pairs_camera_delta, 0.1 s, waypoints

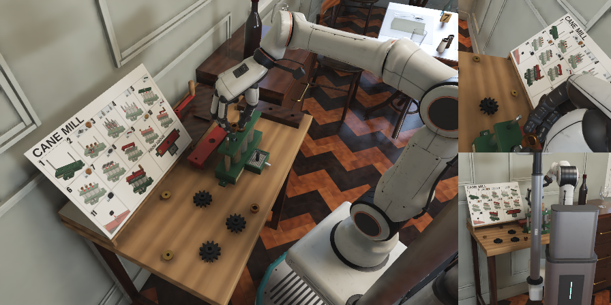R 17 -83 900, -4 70 71, -95 21 -25, 18, tips 22 47 176, 33 87 177, 8 86 177, -14 61 79, -31 59 73. Camera 792, 0 -69 -73

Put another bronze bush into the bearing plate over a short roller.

position x=+1 y=+5 z=+5 rotation rx=+0.5 ry=-0.2 rz=-0.5 grip=-14 thumb thumb_x=+1 thumb_y=+16 thumb_z=-5 index index_x=-2 index_y=-9 index_z=-3 middle middle_x=+0 middle_y=-7 middle_z=-3 ring ring_x=-1 ring_y=+0 ring_z=+0 little little_x=+1 little_y=+0 little_z=+0
